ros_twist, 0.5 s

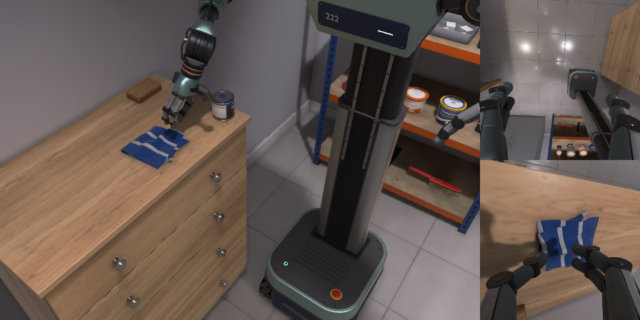R 385 -404 84, 37 -18 -91, 92 16 35, 32, tips 0 -25 145, 12 24 147, -12 24 147. L 411 361 377, 0 0 -100, 0 -100 0, 126, tips 0 75 145, 12 -74 147, -12 -74 147. Camera 1059 356 854, -58 -45 -68, -60 80 -1

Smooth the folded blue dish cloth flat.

right_twist: {linear: {x: 0.015, y: 0.012, z: 0.045}, angular: {x: -0.02, y: 0.04, z: -0.21}}
right_gripper: {position: 0.032}
right_thumb: {thumb_x: 0.000, thumb_y: 0.000, thumb_z: 0.000}
right_index: {index_x: 0.000, index_y: 0.000, index_z: 0.000}
right_middle: {middle_x: 0.000, middle_y: 0.000, middle_z: 0.000}
left_twist: {linear: {x: 0.000, y: 0.000, z: 0.000}, angular: {x: 0.00, y: 0.00, z: 0.00}}
left_gripper: {position: 0.126}
left_thumb: {thumb_x: 0.000, thumb_y: 0.000, thumb_z: 0.000}
left_index: {index_x: 0.000, index_y: 0.000, index_z: 0.000}
left_middle: {middle_x: 0.000, middle_y: 0.000, middle_z: 0.000}
